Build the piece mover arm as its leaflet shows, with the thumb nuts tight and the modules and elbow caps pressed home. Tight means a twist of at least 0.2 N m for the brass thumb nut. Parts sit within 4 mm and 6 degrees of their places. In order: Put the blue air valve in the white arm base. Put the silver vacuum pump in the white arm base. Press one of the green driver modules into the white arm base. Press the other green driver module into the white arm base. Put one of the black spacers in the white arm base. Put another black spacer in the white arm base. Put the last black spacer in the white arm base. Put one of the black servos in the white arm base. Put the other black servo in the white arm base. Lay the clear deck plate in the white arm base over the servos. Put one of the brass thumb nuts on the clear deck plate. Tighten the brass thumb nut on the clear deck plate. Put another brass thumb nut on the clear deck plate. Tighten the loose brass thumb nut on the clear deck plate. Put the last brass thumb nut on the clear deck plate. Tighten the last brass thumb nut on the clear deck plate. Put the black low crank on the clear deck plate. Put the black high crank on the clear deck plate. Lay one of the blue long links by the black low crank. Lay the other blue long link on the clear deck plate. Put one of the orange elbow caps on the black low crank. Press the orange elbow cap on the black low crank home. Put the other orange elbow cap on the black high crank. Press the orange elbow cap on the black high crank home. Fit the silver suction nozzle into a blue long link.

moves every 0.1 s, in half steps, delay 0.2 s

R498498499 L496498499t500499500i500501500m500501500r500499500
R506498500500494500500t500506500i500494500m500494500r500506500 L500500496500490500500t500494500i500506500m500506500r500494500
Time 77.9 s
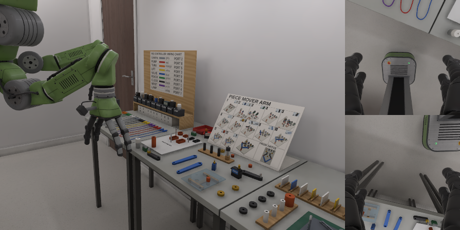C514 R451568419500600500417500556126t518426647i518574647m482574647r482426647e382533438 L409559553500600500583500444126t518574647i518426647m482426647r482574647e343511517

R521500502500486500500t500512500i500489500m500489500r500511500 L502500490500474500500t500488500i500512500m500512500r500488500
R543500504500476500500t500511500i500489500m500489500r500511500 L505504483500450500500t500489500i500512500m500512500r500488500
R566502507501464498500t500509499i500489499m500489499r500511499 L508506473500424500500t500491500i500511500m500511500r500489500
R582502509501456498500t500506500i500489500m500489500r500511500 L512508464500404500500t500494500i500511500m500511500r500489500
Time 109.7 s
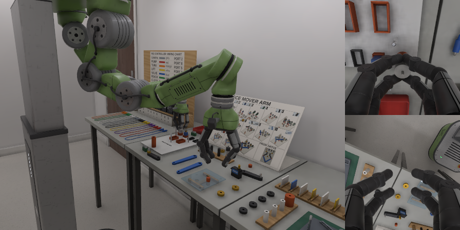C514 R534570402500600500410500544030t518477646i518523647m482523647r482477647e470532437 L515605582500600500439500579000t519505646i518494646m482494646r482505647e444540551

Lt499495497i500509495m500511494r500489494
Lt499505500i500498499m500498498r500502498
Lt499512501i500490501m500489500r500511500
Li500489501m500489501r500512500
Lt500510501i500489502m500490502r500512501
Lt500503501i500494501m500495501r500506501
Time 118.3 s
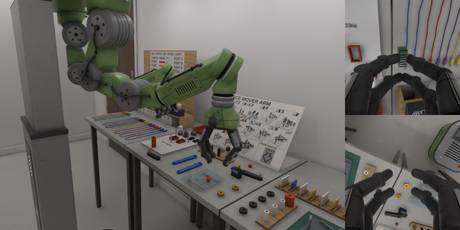C514 R535569401501600500410501544030t518477646i518523647m482523647r482477647e472532435 L487584582487598517439478576007t518512646i518489646m482495645r482505645e428543540

B509446500
B510445500
B509450500
B507458500
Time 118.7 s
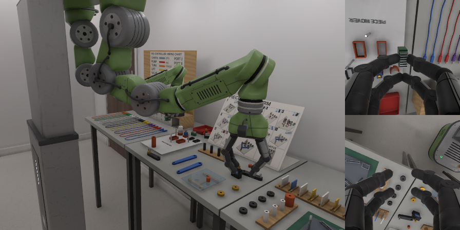C514 R551570386500600500410500544030t518477646i518523647m482523647r482477647e487532422 L502584568486597518439477576007t518512646i518489646m482495645r482505645e442543527

B505469500
B503481500
B504492500
B511499500
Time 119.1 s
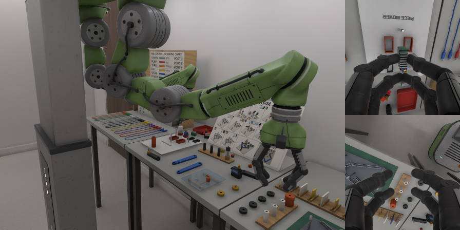C514 R565571373500600500410500544030t518477646i518523647m482523647r482477647e500532410 L516584555486597518439477576007t518512646i518489646m482495645r482505645e455544515

B522501500
B528501500
B523500500
hold
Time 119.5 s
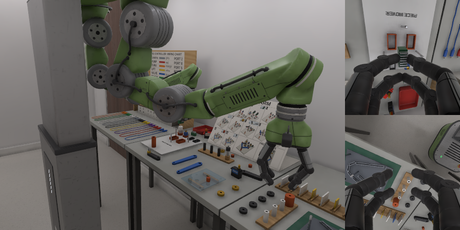C514 R567569375501600500410501544030t518477646i518523647m482523647r482477647e504532411 L518584556487598518439478576007t518512646i518489646m482495645r482505645e460544516

hold
hold
hold
hold
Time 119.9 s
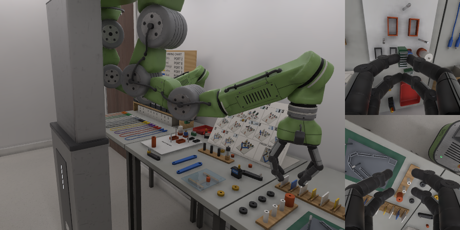C514 R576571380500600500410500544030t518477646i518523647m482523647r482477647e510532414 L526585561485597517439477576007t518512646i518489646m482495645r482505645e465543519

hold
hold
hold
hold
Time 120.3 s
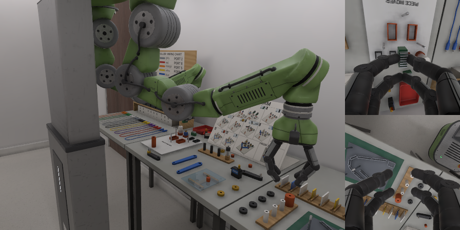C514 R573570378501600500410501544030t518477646i518523647m482523647r482477647e509532414 L524584560486597518439478576007t518512646i518489646m482495645r482505645e465543519

hold
L500510503
L510530510
L522552517
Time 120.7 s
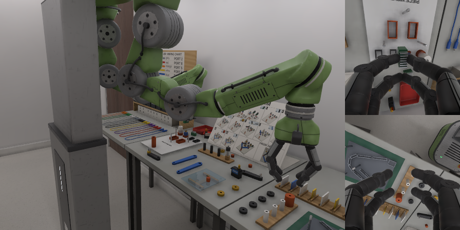C514 R574570379500600500410500544030t518477646i518523647m482523647r482477647e509532414 L525584560486597518439478576007t518512646i518489646m482495645r482505645e465543519

L530566520
L530570520
L522566517
L513552510
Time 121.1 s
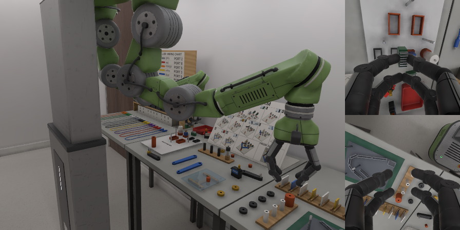C514 R574570379500600500410500544030t518477646i518523647m482523647r482477647e509532414 L529594563485597517439477576007t518512646i518489646m482495645r482505645e468547521

L505540504
R497498500 L499520502
L497506500
L497500500
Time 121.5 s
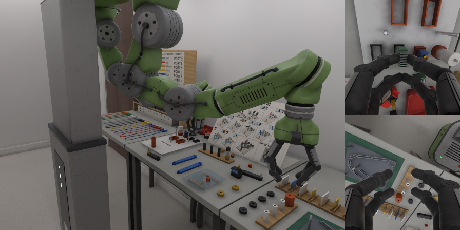C514 R573570379500600500410500544030t518477646i518523647m482523647r482477647e509532414 L533605565485597517439477576007t518512646i518489646m482495645r482505645e471548523

hold
hold
hold
L499502502
L502504504
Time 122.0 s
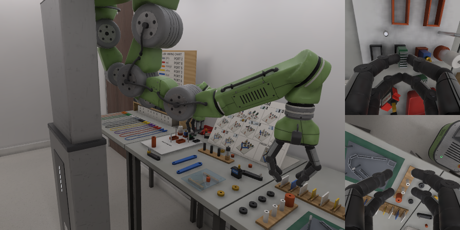C514 R574570379500600500410500544030t518477646i518523647m482523647r482477647e509532414 L533607565486597518439478576007t518512646i518489646m482495645r482505645e471549523

L500504503500498500500
hold
hold
hold
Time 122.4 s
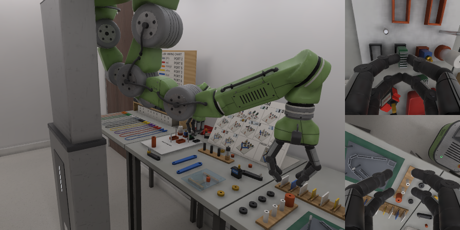C514 R574570379500600500410500544030t518477646i518523647m482523647r482477647e509532414 L533607566486597517438477576007t518512646i518489646m482495645r482505645e471549523

L499500502501502498500
L500500503500504500500
hold
hold
hold
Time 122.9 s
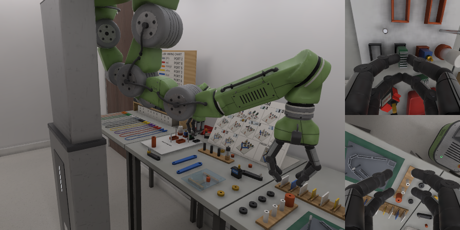C514 R573570379500600500410500544030t518477646i518523647m482523647r482477647e509532414 L533608566486597518440477576007t518512646i518489646m482495645r482505645e471549523

L498502499
L498506499
L497508500
L497508500
L497514500
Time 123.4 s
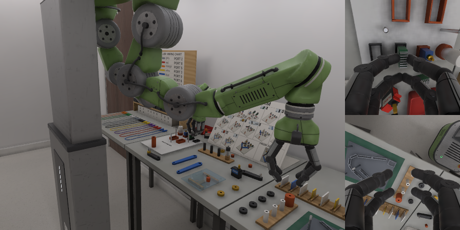C514 R574570379500600500410500544030t518477646i518523647m482523647r482477647e509532414 L534608566486597518440477576007t518512646i518489646m482495645r482505645e472549523

L497518500
L497524500
L496526502
L494524501
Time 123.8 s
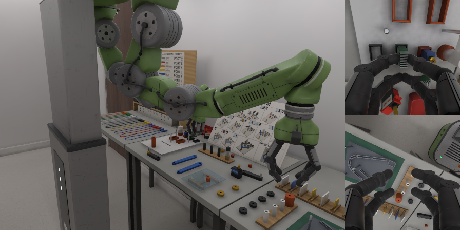C514 R573570378500600500410500544030t518477646i518523647m482523647r482477647e509532414 L534609566486597518440477576007t518512646i518489646m482495645r482505645e472549523

hold
hold
hold
L497506500
